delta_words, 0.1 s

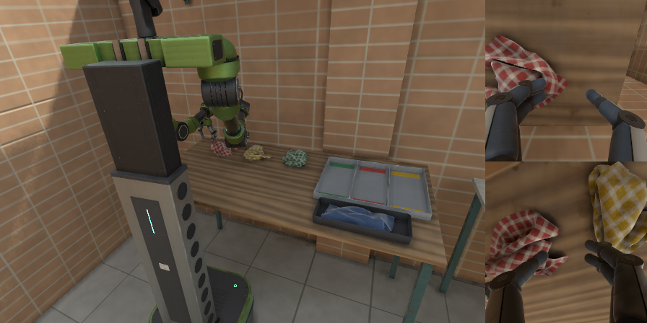R -95 683 1584, 0 100 0, 77 0 -64, 55, tips 0 -36 146, 12 36 147, -12 36 147. L -284 690 1668, 0 100 0, -85 0 52, 60, tips 0 39 145, 12 -38 146, -12 -38 146. Base. Camera 771, -4 47 88, 100 8 0

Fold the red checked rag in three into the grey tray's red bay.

R left 18 down 9 near 9 ccw 11 close 6t500504500i500496500m500497500 L right 0 open 1t500501500i500500500m500500500 B500500500
